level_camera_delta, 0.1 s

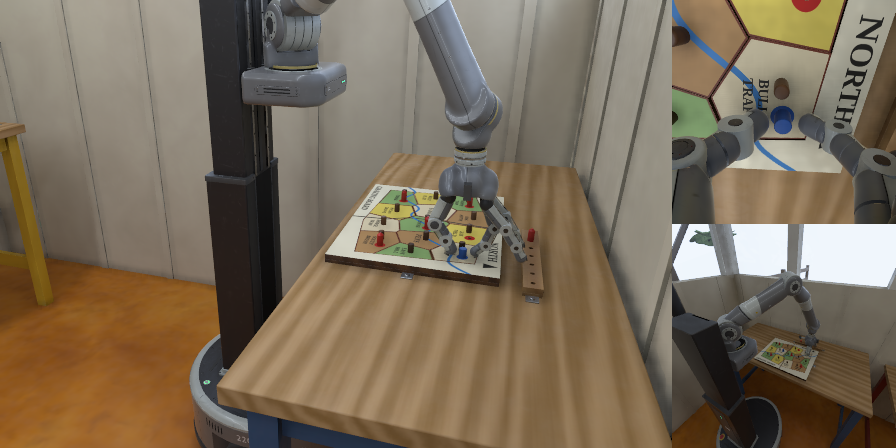R 264 473 1003, 3 100 -1, 97 -3 -24, 26, tips 0 -26 175, 30 110 168, 0 23 178, -30 110 168. Base. Camera 517, 0 39 92, 100 -1 0

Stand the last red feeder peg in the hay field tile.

R500497500500500500509t500495500i500512491m500505501r500513490
